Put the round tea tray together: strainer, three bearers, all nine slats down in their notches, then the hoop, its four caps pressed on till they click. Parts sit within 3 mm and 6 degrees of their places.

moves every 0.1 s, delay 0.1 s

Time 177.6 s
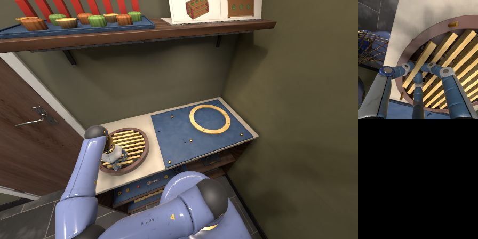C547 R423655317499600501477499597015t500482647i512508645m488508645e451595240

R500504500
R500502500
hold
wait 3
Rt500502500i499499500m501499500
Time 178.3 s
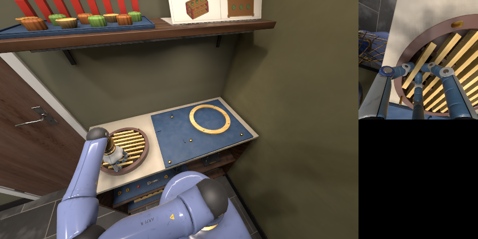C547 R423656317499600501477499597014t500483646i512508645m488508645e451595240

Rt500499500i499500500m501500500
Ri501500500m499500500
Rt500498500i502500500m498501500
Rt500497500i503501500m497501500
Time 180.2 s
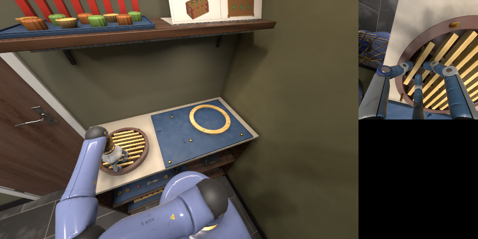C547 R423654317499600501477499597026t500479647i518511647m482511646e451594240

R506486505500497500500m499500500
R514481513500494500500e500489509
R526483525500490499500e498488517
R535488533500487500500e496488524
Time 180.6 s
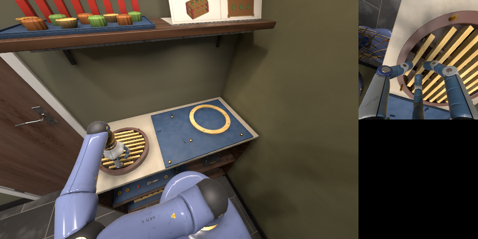C547 R429648323499600501469499595026t500479647i518511647m482511646e451590244

R539492537500486500500e496488528
R539495537500486499500e497487531
R540497538500486499500e497489533
R539498538500486499500e498490535
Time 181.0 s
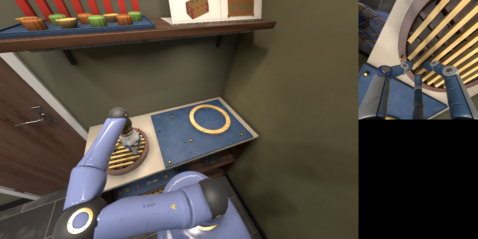C547 R445646338499600500450499587026t500479647i518511647m482511646e450584257

R539499538501486499500e500491537
R539500538501486500500e502491538
R541500538501486500500e503492541
R541499538501486499500e506492542
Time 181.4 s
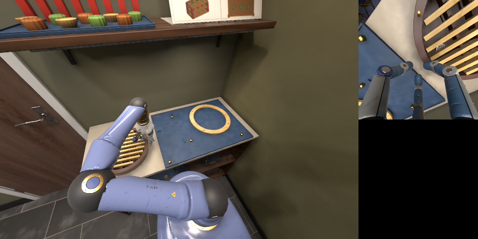C547 R462646354499600500434499575026t500479647i518511647m482511646e450580273

R541499537501486499500e508493543
R541499537500486499500e511494544
R540500538500486500500e513495544
R540500538501487500500e516496544
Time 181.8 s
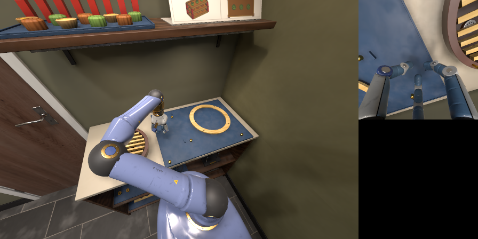C547 R478645369499600500420499560026t500479647i518511647m482511646e455577292

R541499537501487500500e518497543
R540499537501486500500e520499542
R540499538501486500500e523500542
R541500538501486500500e526501541
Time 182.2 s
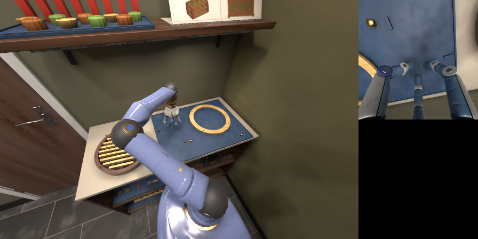C547 R495645385499600500410499543026t500479647i518511647m482511646e464577310

R541501537501486500500e528504540
R540502537501486499500
R540504538501486499500
R538507537501487500500e534511536
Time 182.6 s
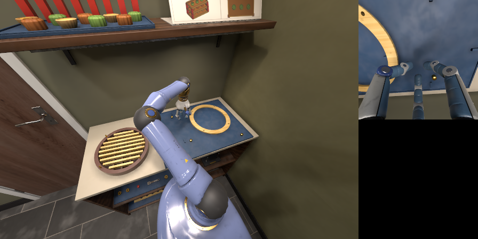C547 R512646400500600499403500523026t500479647i518511647m482511646e477579327

R537512535501487500500e534515534
R529517527501489500500e527516526
R517521516501493500500e514514515
R506519506
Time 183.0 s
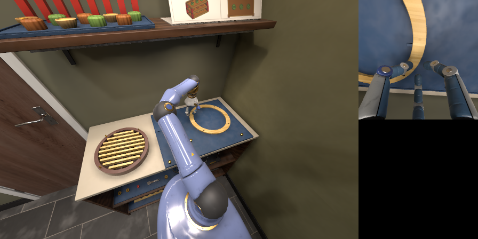C547 R524653411499600499400500508026t500479647i518511647m482511646e488585339

R501511502
hold
R499500500501500500500
hold
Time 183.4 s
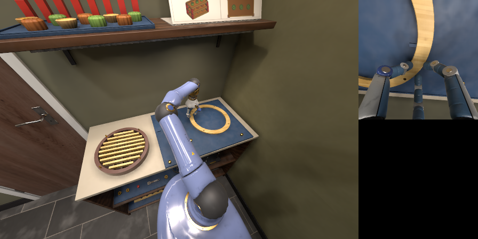C547 R524656412500600500400500508026t500479647i518511647m482511646e488587339

hold
hold
R500506500t500495500i505503500m495503500
R499513500t500489500i510505500m490505500
R500515500t500484500i514508500m486508500
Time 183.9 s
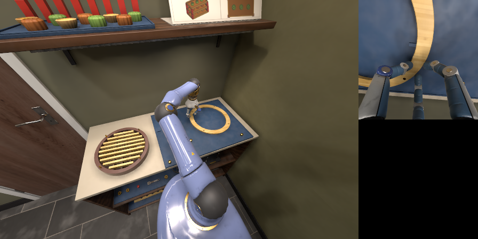C547 R524657412500600500400500508031t500476647i520512646m479512646e488587339

R500513500t500487500i516509501
R500510500i518509502m493504500
Ri519509504
R500505499
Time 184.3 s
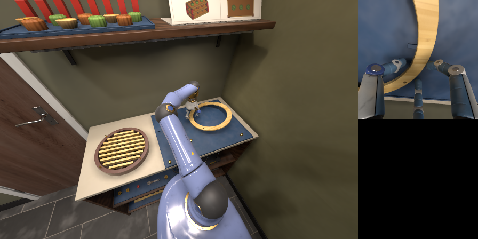C547 R524661412499600500400499508059t500461647i531518645m467519646e488589340

Ri501501501
Ri496498500
Ri495497500
R500500500
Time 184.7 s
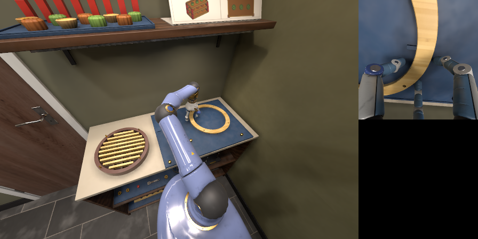C547 R524662412500600500400500508064t500461647i536521647m467519646e488589340

hold
hold
hold
hold
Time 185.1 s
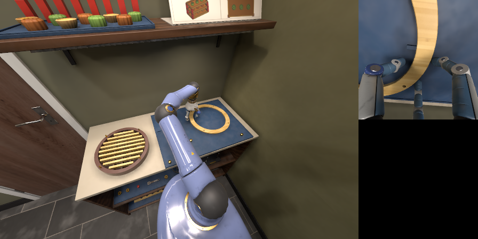C547 R524662412500600500400500508062t500461647i534520647m467519646e488589340

hold
Rt500502500i498499500m501499500
Rt500508500i493496500m506497500
Rt500513500i489494500m510494500
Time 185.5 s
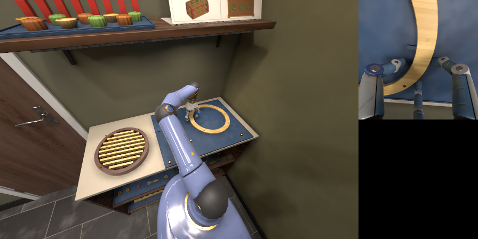C547 R524662412500600500400500508060t500462647i533519647m467519646e488589340

Rt500513500i489494500m510494500
Rt500512500i489494500m510494500
Rt500503498i495497497m504497498
Rt500512494i486490492m514491493
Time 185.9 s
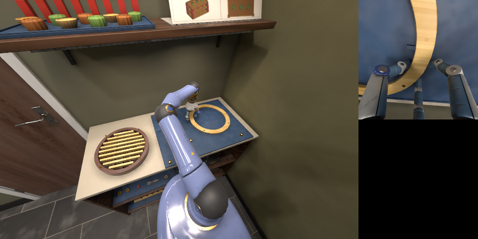C547 R524662412500600500400500508039t500473648i523515648m476515648e488589340

Rt500520489i478484486m523485486
Rt500523489i480484487m522484486
Rt500526488i485484490m518483488
Rt500525489i492484494m513482491
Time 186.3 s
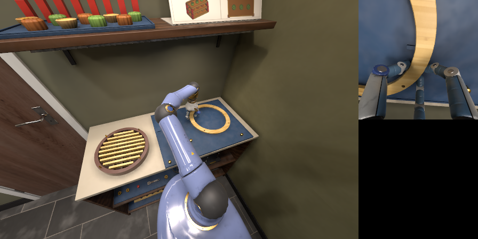C547 R524662412500600500400500508027t500473646i511513642m485514643e488589340

Ri493483494m512481491
Rm512480491
Ri494482493m511480490
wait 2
R500496500500500497500t500526488i495482494m510480490
R499493500500500493500
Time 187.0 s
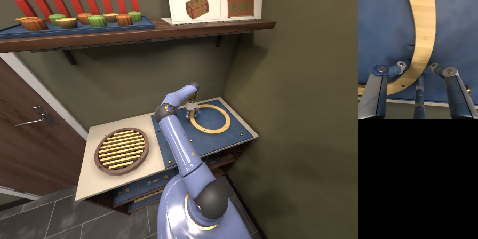C547 R524662412500600500400500508027t500472647i512512643m485513644e487589339

R498492500500500491500i497482495m509479491
R498491500500500490500
R499491500499500490500t500528486i499484495m507481492
R499490501499500490500i499485496m505481493e489510495
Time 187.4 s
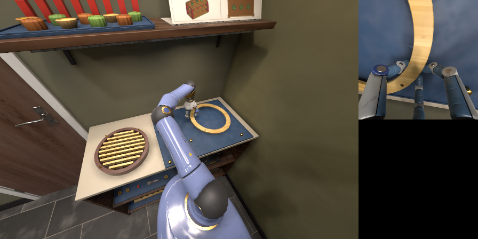C547 R524659412512599500401512508026t500469648i513508642m486510643e483590337

R498490501499500490500i500486497m504481494
R498490500500500490500
R499486499500500493500t500531485i501486497m503482494
R499481499
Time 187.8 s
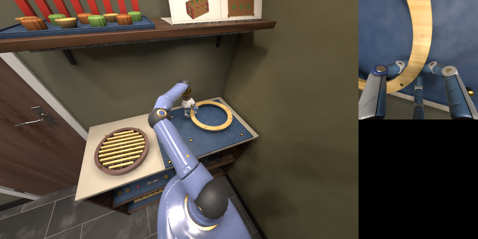C547 R523654412525597499403525508026t500469648i513508642m486509643e480592336

R497474497499496499500
R493469493499492500500
R485467485499489501500e488479481
R478469478499488501500e481480474
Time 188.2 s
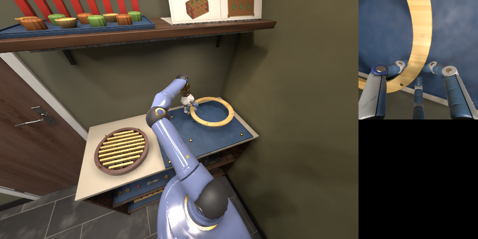C547 R521644410525597500403525501026t500469648i513508642m486509642e478585331

R472475472499488501500
R469482470499488501500
R467489469499488501500t500532484i501487498m503483495
R466492467499487500500e477487460
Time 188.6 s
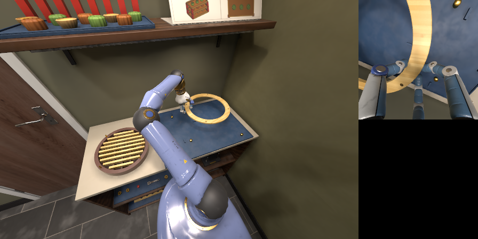C547 R509635399521598504404522484026t500468648i513508642m486509642e469576317

R466496466499487500500e478491460
R465498467499487500500e481492459
R466499467499488500500e485491459
R466499467500488500500e488492459
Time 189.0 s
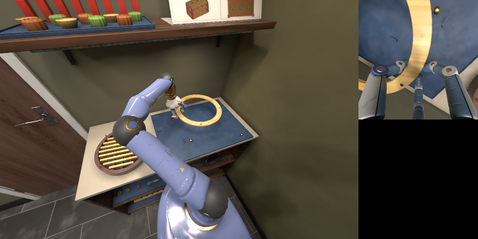C547 R495633385519598507408520466027t500469648i514508643m486509643e462572300

R466499467500487500500e490493459
R465499467500487500500e492494459
R466499468500488500500e494495460
R466500467500488500500e496496461
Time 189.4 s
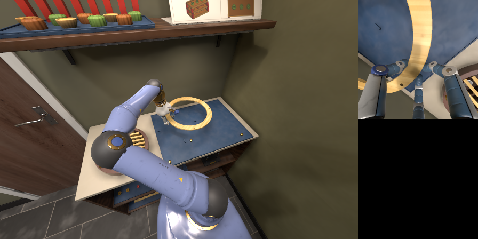C547 R480633372516598511416519450027t500469648i514508643m486509643e458568282

R466500468500487499500e498497462
R466499468500487499500e500497463
R465499468500488500500e501499464
R465499468500488500500e502500465
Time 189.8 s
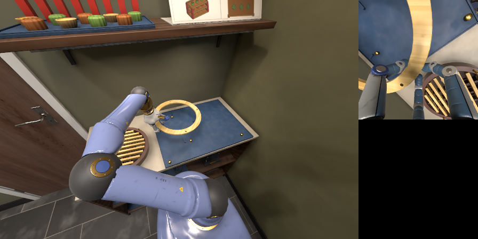C547 R466633358514598514426519435027t500469648i514508643m486509643e458567266

R466499468501487499500e503501466
R465499467501487499500e505501467
R466499468501487500500e506501469
R467499469501488500500e506502471
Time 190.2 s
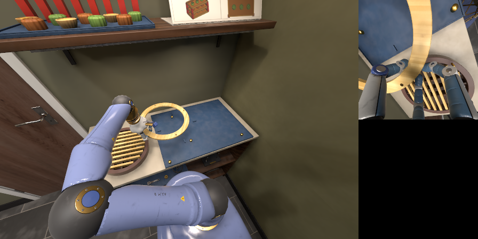C547 R451633345511598517439520423027t500469648i514508643m486509643e460567253

R467499468501488499500e506503472
R467499468502487499500e506504474
R467500468502487499500e507504475
R467500467502487499500e506505478
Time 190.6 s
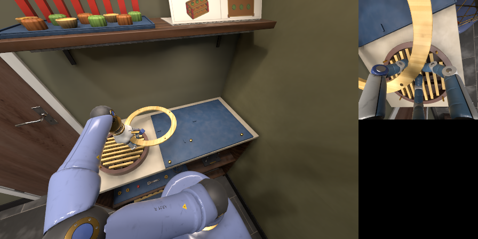C547 R437633331508598520455522414027t500469648i514508643m486509643e463569242

R466500467501488499500e505506480
R466501467502488499500e504507482
R467502468502488499500e504507483
R468503469502488499500e503508485
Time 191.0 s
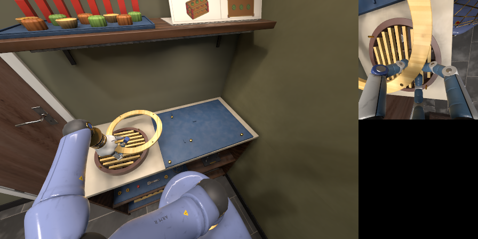C547 R423634318506597523471524407027t500469648i514508643m486509643e464571234

R471505472502489499500e502509487
R475507476502491500500e501509489
R485511485501494500500i499486497m502483495
R494513494
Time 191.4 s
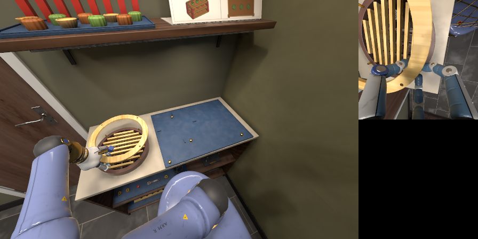C547 R412636307504597526485526405027t500469648i514508643m486509643e464575231

R499510499
hold
hold
R501499501
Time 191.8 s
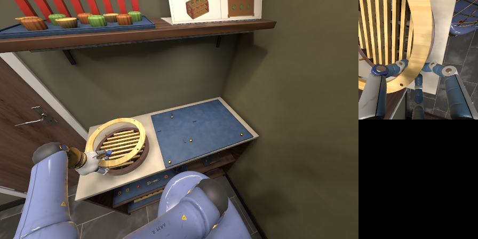C547 R411640306504597525486526404027t500469648i514508643m486509643e464575230

hold
R500499500502500500500
R500499500
hold
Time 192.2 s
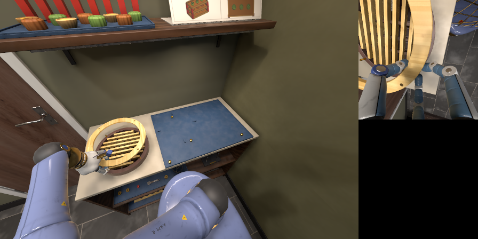C547 R411640306503596526486526405027t500469648i514508643m486509643e464576230

R500500500
R498505499499502500500
R495511498498503499500
R495514498498504499500
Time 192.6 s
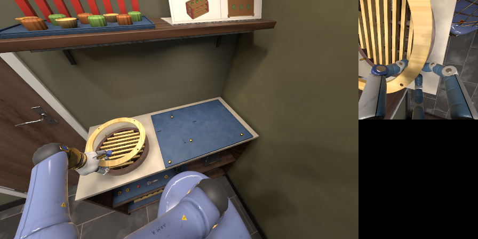C547 R411641306504597525484525404027t500469648i514508643m486509643e463576231

R498514499498504499500e492509504
R500512500e494508502
R500510501500501500500e496507500
R500506500
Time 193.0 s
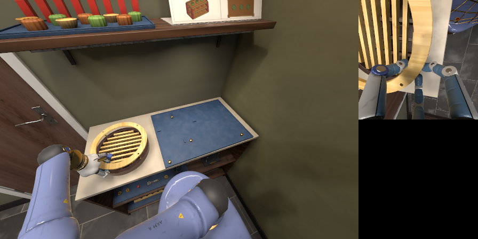C547 R409647306506597521481522404027t500469648i514508643m486509643e460579233

hold
hold
hold
hold
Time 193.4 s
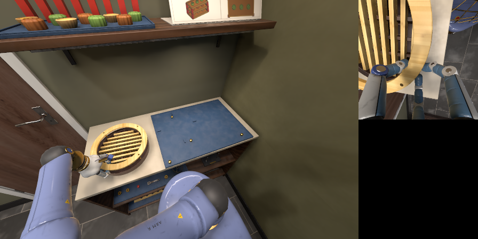C547 R409648306506598521480522404027t500469648i514508643m486509643e460580232

R500502499503500499500
R500504498504500498500
R500505498504499498500
R500504500
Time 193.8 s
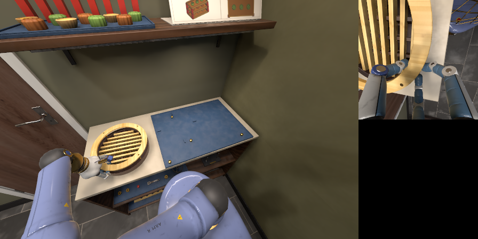C547 R409650305508597524481525405027t500469648i514508643m486509643e460582231

R500505500502500500500
R501505500
R501505499
R500504500
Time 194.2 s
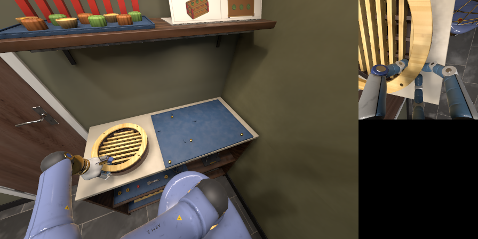C547 R410652305508596525481526405027t500469648i514508643m486509643e460583230

R500505500500500500500
R500505500499500500500
R501504501498500500500
R500503501
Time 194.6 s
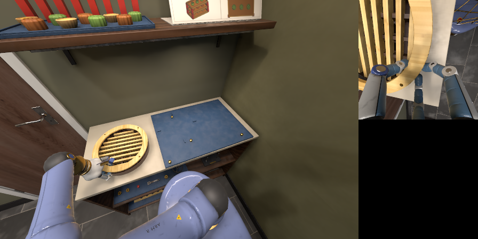C547 R409654305508597523481524405027t500469648i514508643m486509643e459583231

R500502500499500500500
R500502500
hold
hold
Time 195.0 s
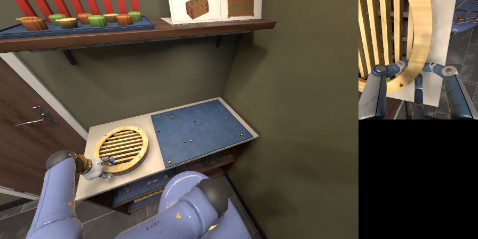C547 R409655305507597521481522404027t500469648i514508643m486509642e459582233

Ri499485496m501484496
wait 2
R500501500500500500500t500517494i498495499m502494499
Rt500501500i500500501m501500500
Rt500499500i501500500m499500500
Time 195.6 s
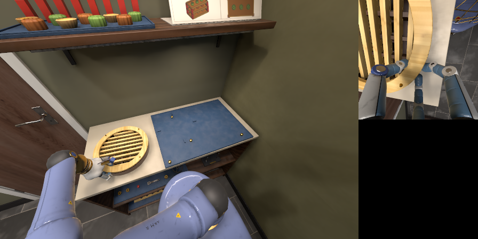C547 R409655305507598521481522404027t500468648i513509643m486510642e459582233

Rt500499499i502500500m498500500
Rt500499499i503501500m497501500
Rt500499500i504501501m496501501
Rt500494499i515508503m487506503
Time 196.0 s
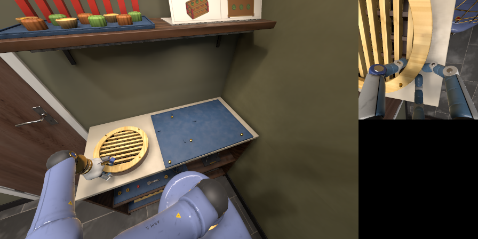C547 R409655305507597521481522404032t500465648i514509642m484511642e459582233

Ri521510504m486507504
Rt500498499i519510503
Rt500502500i508504502m493503502
R501495500t500503500i501501501m497502501
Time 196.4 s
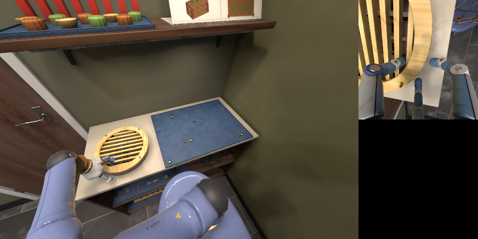C547 R409655305507597521481522404059t500461647i534519646m470517646e459583232

R501487500i498499500e502497499
R504476502500503501500m499501500e505492499
R511466505499507502500e508485501
R523467511499511503500e510480502
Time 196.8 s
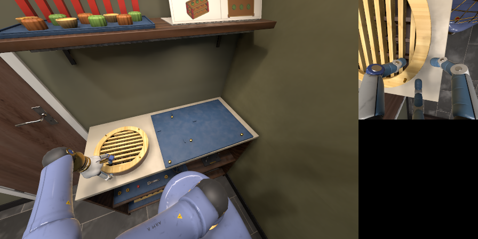C547 R411646306507598521476522405058t500463647i532518647m469519647e461579232

R536477518498514503500e510481501
R545489522498515503500e509484502
R548496524498515503500e508486504
R550499524499515503500e506488506
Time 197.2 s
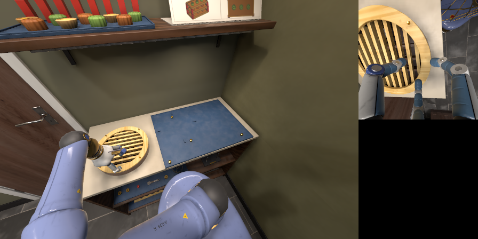C547 R428640314505598517457517412058t500463647i532518646m468519646e465571233

R551499525499515503500e504488508
R550500524498515502500e501489511
R549500525498515502500e499490515
R549500525499515502500e499490518
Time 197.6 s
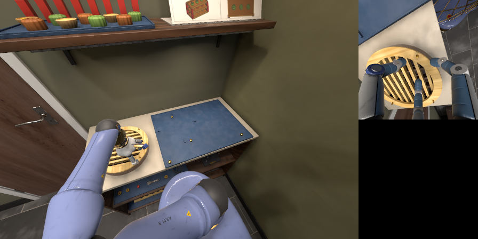C547 R449640324503599513438512423058t500463647i532518646m468519646e466566238

R549500524499515502500e498490521
R550500524498515502500e497490525
R550500524498515502500e497491529
R550500524498516501500e497491532
